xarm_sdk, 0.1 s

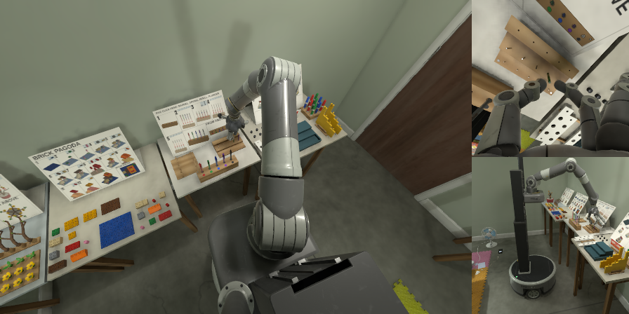R 684 -99 878, 11 -1 -99, 67 -74 8, 14, tips 0 -19 176, 30 125 157, 0 18 178, -30 123 159. Base. Head -20 58. Camera 5 133 1767, 50 -18 -85, -34 -94 0
arm.set_servo_cartesian([683.8, -99.5, 877.7, 175.4, -4.2, 42.3])
arm.set_gripper_position(76)
arm.move_thumb(0.0, -19.3, 175.7)
arm.move_index(30.3, 124.5, 157.2)
arm.move_middle(0.0, 17.6, 177.8)
arm.move_ring(-30.3, 122.7, 158.9)
base.move(0.0, 0.0, 0.0)
head.move(-19.9, 58.0)

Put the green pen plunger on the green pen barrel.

arm.set_servo_cartesian([684.5, -97.3, 869.1, 175.5, -4.2, 42.2])
arm.set_gripper_position(77)
arm.move_thumb(0.0, -18.6, 175.7)
arm.move_index(30.3, 124.4, 157.3)
arm.move_middle(0.0, 17.2, 177.8)
arm.move_ring(-30.3, 124.9, 156.7)
